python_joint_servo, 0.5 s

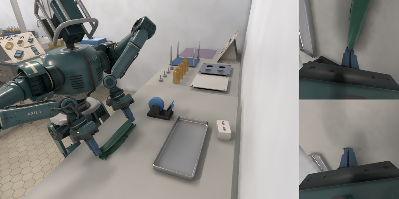R joints 95 62 -104 139 57 -71 -17, 398 -194 912, 47 8 -88, -87 -15 -48, 2. L joints 126 5 -125 132 -105 63 46, 351 48 911, 47 8 -88, -87 -15 -48, 2. Torso joints 355. Base. Camera 933 -485 1440, -57 67 -48, 77 63 -5
right.servo_j([1.666, 1.090, -1.824, 2.417, 0.997, -1.246, -0.305])
right.gripper.move(0.002)
left.servo_j([2.199, 0.087, -2.187, 2.296, -1.830, 1.099, 0.808])
left.gripper.move(0.002)
torso.move(0.355)
base.move(0.000, 0.000, 0.000)

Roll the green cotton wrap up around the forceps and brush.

right.servo_j([1.657, 1.095, -1.832, 2.432, 1.017, -1.265, -0.306])
right.gripper.move(0.003)
left.servo_j([2.187, 0.086, -2.184, 2.299, -1.805, 1.071, 0.803])
left.gripper.move(0.004)
